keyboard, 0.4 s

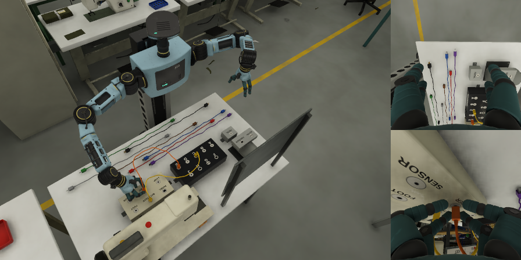R -214 1232 439, 54 84 1, -3 1 100, 20, tips 19 -19 109, 19 18 108, -19 13 129, -19 -13 129. L 318 1030 1004, 0 100 0, 61 0 -79, 112, tips 19 66 131, 19 -66 131, -19 -66 131, -19 66 131. Base. Camera 1306, 5 83 56, 100 -6 0

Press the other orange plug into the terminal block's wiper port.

R> f1
